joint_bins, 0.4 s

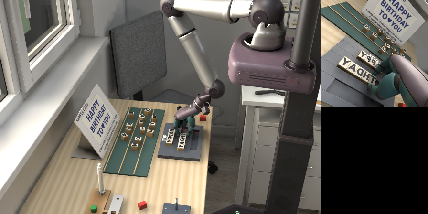R joints 16 95 0 118 -15 -68 -14, 323 -12 27, 0 0 -100, 99 14 0, 10, tips 15 30 124, 15 65 125, 7 45 63, -10 43 56, -22 42 50. Torso joints 909. Base. Camera 11 1352 986, 25 -82 -51, -96 -29 0

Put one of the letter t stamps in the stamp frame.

128 128 128 127 128 129 128 21 127 115 132 126 141 132 128 128 128 128 128 128 128 128 128 128 128 128 128
